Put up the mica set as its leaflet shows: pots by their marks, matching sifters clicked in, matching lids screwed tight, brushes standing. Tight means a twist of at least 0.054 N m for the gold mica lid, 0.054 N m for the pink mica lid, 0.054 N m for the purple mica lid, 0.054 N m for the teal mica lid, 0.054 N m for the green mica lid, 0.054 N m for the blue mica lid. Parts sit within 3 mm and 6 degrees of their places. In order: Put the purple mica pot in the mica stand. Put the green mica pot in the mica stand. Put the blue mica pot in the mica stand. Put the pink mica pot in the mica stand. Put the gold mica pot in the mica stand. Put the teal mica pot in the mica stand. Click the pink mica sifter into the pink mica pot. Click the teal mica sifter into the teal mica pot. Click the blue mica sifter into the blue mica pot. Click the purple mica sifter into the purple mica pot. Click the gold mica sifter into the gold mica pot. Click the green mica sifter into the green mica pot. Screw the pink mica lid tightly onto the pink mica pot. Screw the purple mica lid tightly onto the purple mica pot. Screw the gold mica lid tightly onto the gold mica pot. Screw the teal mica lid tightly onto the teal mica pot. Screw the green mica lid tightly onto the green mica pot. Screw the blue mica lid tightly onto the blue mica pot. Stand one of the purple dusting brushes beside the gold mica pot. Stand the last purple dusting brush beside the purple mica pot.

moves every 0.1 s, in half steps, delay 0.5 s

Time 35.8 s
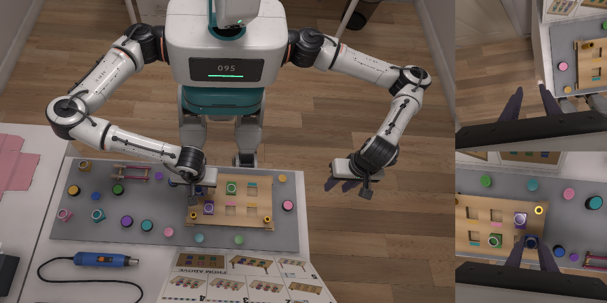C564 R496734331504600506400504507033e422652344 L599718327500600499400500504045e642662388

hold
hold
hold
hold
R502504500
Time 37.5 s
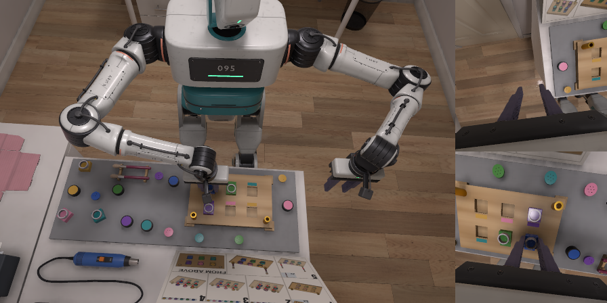C564 R500738333504600506400504504033e424655343 L599717327500600499400500504045e642662388

hold
R502502500500500500500
hold
R500500500
hold
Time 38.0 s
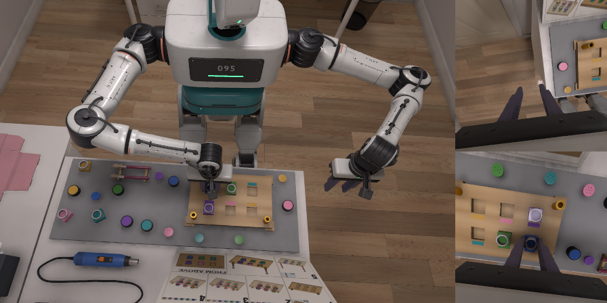C564 R500740333499600501400499504033e428654342 L599717327500600499400500504045e642662388

hold
hold
R500500500500500500514
R500500500500500500512
hold
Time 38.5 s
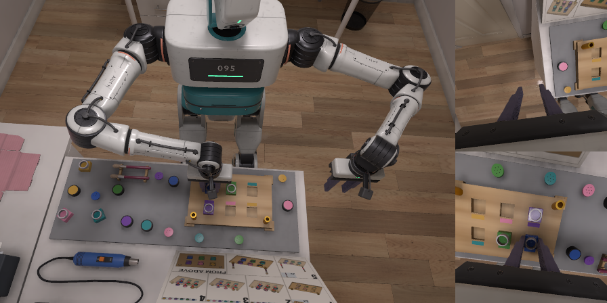C564 R500740333499600501400499504033e428654342 L599717327500600499400500504045e642662388

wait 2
R502492500
R501480502
R500464502
R496454501500500500504
R484466496500502500500
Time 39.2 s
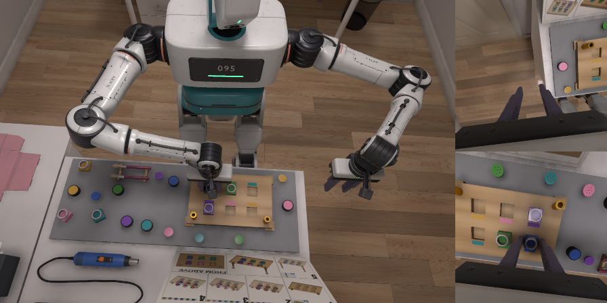C564 R500740333499600501400499504045e428654342 L599717327500600499400500504045e642662388

R465488492500504500500
R430498483502508500500
R396500478502512500500e410498540
R378500475500516500500e399498554
R374500476500516500500e405500562
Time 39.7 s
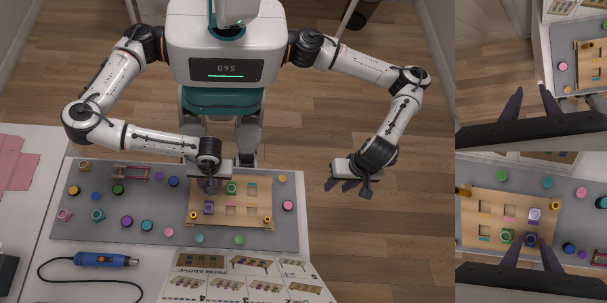C564 R500732333500600501400500505045e427651343 L599717327500600499400500504045e642662388

R373500474500516502500
R373500470500516502500
R373500470500516502500
R373502472501518502500
R371502473501518502500e453508561
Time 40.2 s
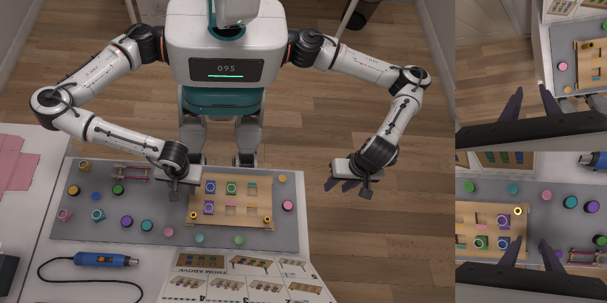C564 R472731327500600501401500517049e403650355 L599717327500600499400500504045e642662388

R367500473500516502500e459502560
R367500473500516502500
R370502475500516502500
R376504477500516502500
R380504478500516502500
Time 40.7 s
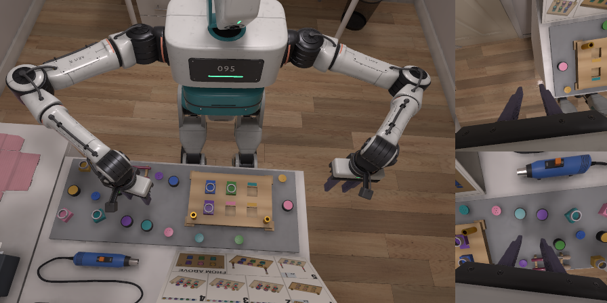C564 R437731320500600502405500532049e386653373 L599717327500600499400500504045e642662388

R386502477500516502500
R392502477500514502500e500498502
R418504483500510502500
R449506488500506502500
R477514494500504502500
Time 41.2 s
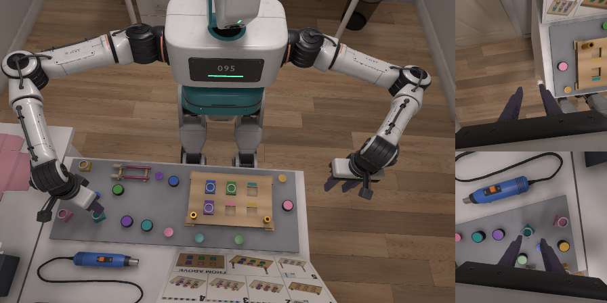C564 R403732313501600502411500546049e379656384 L599717327500600499400500504045e642662388

R492520498
R500516502
hold
hold
hold
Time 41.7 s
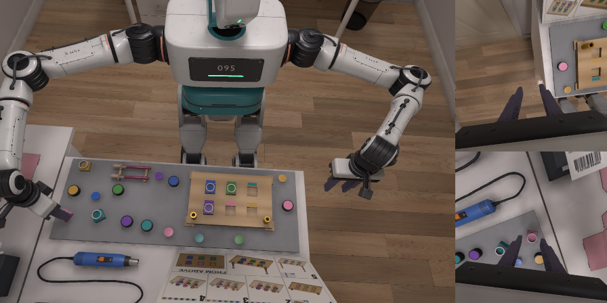C564 R384734310501600502415500553049e380656384 L599717327500600499400500504045e642662388

hold
R500504500
R502510500
R500522500
R500530500
R500526500
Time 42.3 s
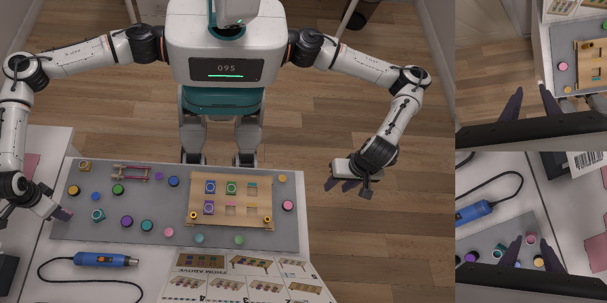C564 R384736310500600502416499554049e379657384 L599717327500600499400500504045e642662388

R502514500500502500475
hold
hold
hold
hold
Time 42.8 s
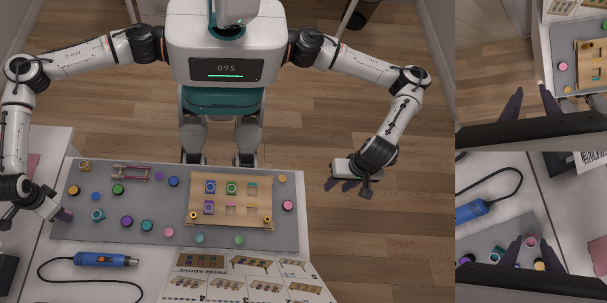C564 R384741310500600502416499554049e380658383 L599717327500600499400500504045e642662388

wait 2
R500490500
R503474503
R522446503500498500500
R543424502500494500500
R578428502500490498500e506472491
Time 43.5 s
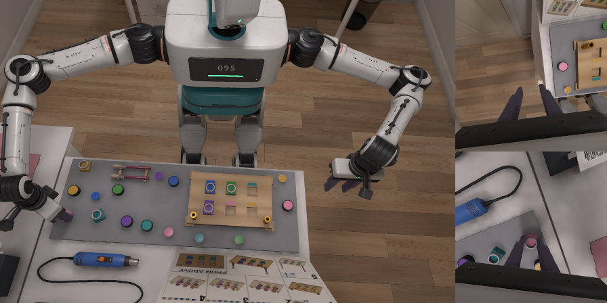C564 R384742310500600502416499554033e380659383 L599717327500600499400500504045e642662388

R606450503502488499500e510478482
R622476504502486499500e515486473
R626498507503486497500e522490460
R628504506503486497500e527492455
R633502503503486497500e536492445
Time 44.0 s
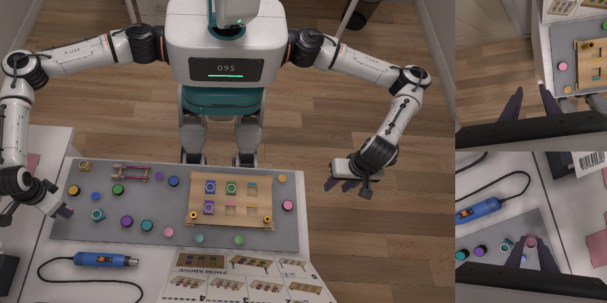C564 R391729311500600501415500552033e379656385 L599717327500600499400500504045e642662388

R632500505501484496500e540490444
R630498508501484496500e543486447
R630496508501486496500
R628496508501486496500
R630502506501484496500
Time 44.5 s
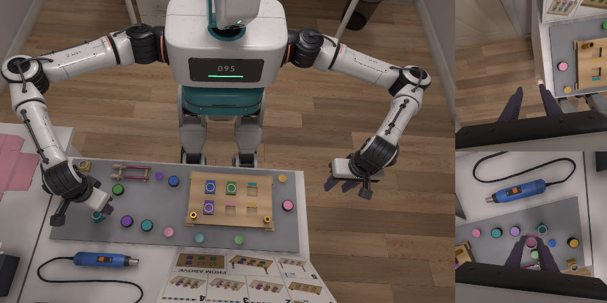C564 R424725312501600503408499540033e384652376 L599717327500600499400500504045e642662388

R633506503501484496500e580494439
R635504501501486496500e590494441
R633500501501486496500e594496448 L500500500
R631500504501486496500
R626502505501486496500
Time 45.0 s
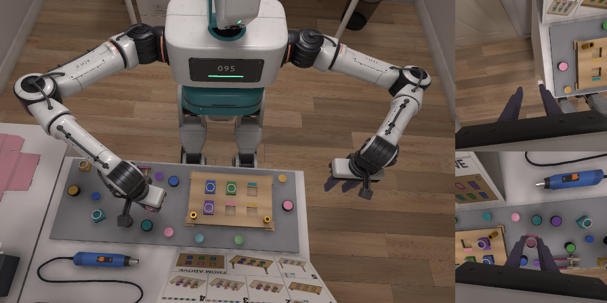C564 R463725314502600505403501525033e402649356 L599717327500600499400500504045e642662388

R621506502499486496500
R609512499499488496500e591510480
R578528500499490496500
R547544501499494498500
R522544501
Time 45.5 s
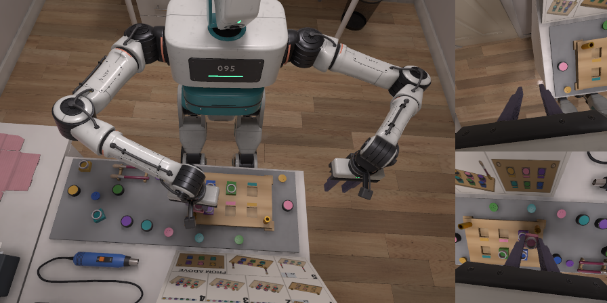C564 R496725314504600507401503513033e423648344 L599717327500600499400500504045e642662388

R508532500
R500516498
hold
R500500500
hold
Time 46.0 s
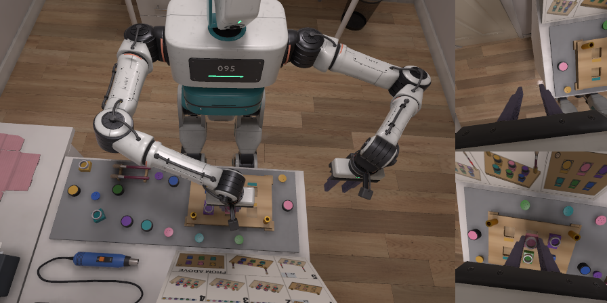C564 R518733315505600507400505504033e445653339 L599717327500600499400500504045e642662388

hold
R498504501
R496508501
R496510501
R496508499
R495504497
R495502495
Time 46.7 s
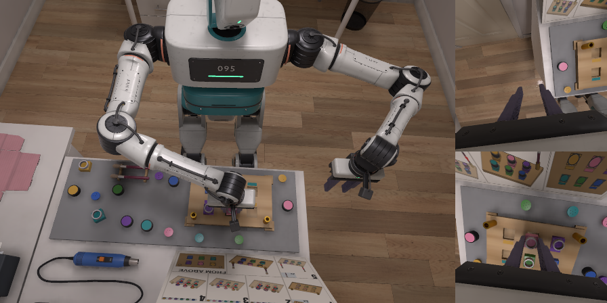C564 R518736315506600507400505505033e446656339 L599717327500600499400500504045e642662388

R497502497497500503500
R498504500494500507500
R498506500494500509500
R500508500494498507500
R500510502495500505500
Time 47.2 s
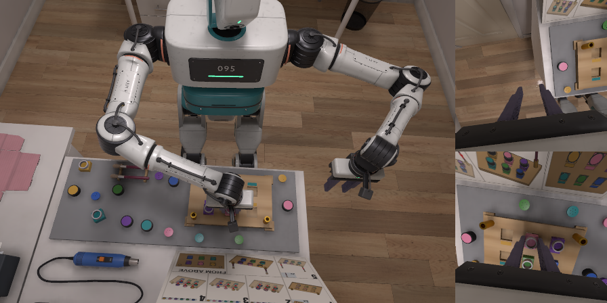C564 R517738314506600507400505505033e445657339 L599717327500600499400500504045e642662388

R498510501495500503500
hold
hold
R498502501501500502514
R498502501501500502512
